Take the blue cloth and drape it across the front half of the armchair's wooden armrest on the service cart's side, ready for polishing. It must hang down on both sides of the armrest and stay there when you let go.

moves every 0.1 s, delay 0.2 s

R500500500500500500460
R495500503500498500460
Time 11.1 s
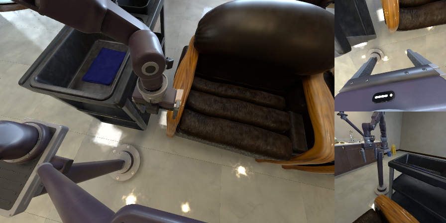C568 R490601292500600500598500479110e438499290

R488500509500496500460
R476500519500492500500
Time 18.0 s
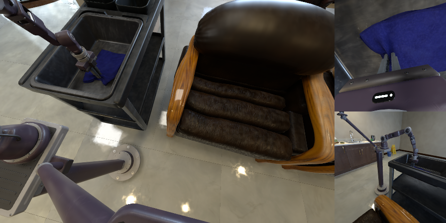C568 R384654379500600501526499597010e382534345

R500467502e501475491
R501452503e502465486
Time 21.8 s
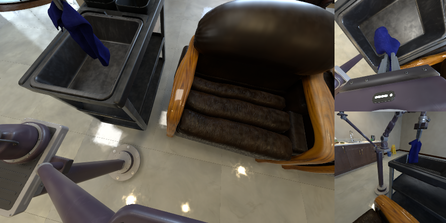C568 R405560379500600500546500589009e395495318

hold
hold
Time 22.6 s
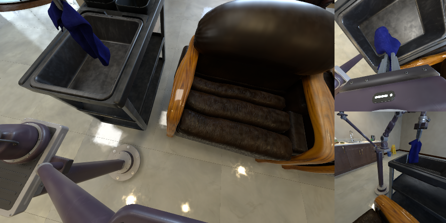C568 R405560379500600500546500589009e395495318

hold
hold
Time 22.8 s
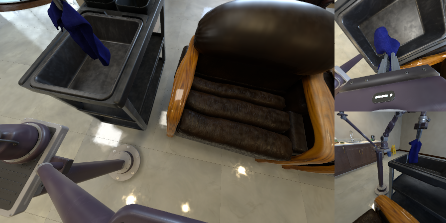C568 R405560379500600500546500589009e395495318

hold
hold
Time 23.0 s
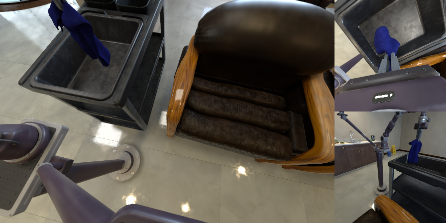C568 R405560379500600500546500589009e395495318

hold
hold
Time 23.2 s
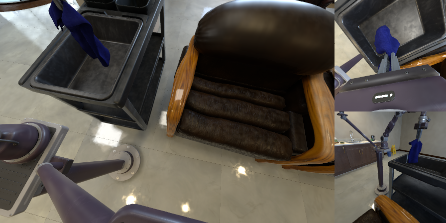C568 R405560379500600500546500589009e395495318

hold
hold
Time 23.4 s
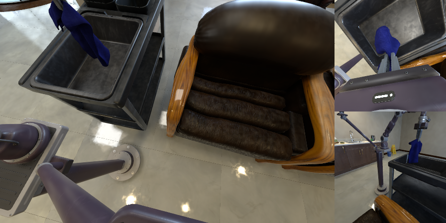C568 R405560379500600500546500589009e395495318

hold
hold
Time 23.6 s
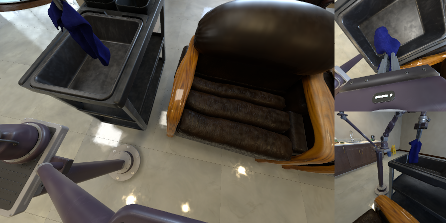C568 R405560379500600500546500589009e395495318

hold
hold
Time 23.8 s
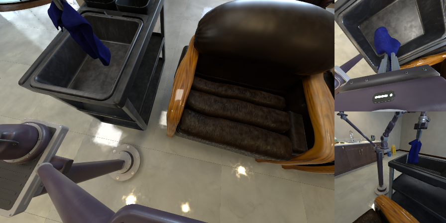C568 R405560379500600500546500589009e395495318

hold
hold
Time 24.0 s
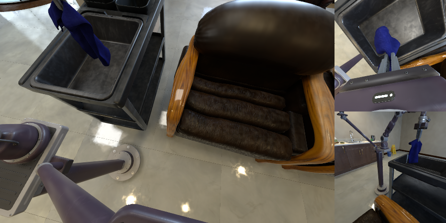C568 R405560379500600500546500589009e395495318

hold
hold
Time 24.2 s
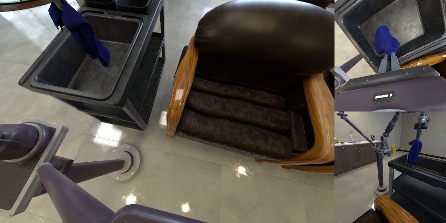C568 R405560379500600500546500589009e395495318

hold
hold
